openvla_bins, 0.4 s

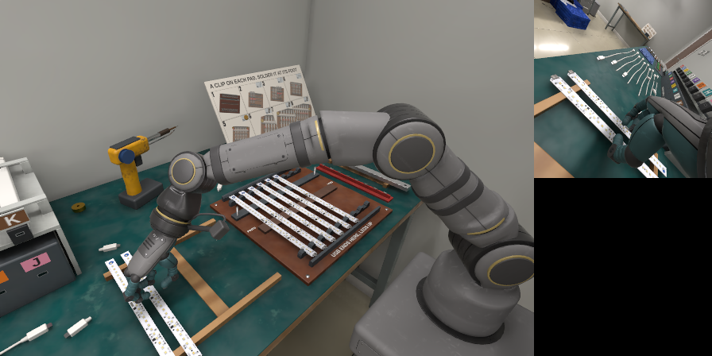R -188 194 489, -2 85 52, -73 35 -59, 10, tips 14 23 90, 14 55 91, 5 36 62. Base. Camera 450, 2 -85 -52

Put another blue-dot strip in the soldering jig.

127 142 137 128 128 128 31 128 128 128 128 128 128 128 128 128 128 128 128
